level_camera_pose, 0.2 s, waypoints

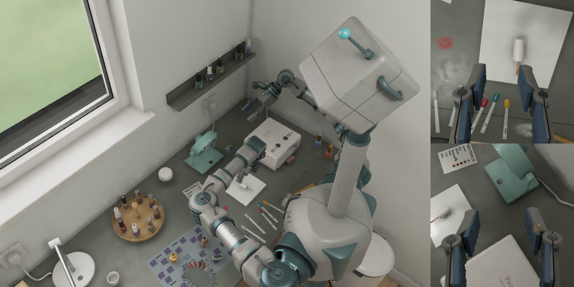R 139 1139 1184, -68 70 -23, -32 1 95, 50. L 110 1275 953, -16 98 11, 56 -1 83, 36. Base. Camera 1402, 0 75 66, 100 0 0
R535785546432570477468501595050 L527819488484598511556499583036 B500500500

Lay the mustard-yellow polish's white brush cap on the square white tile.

L527812485484598510556500583036
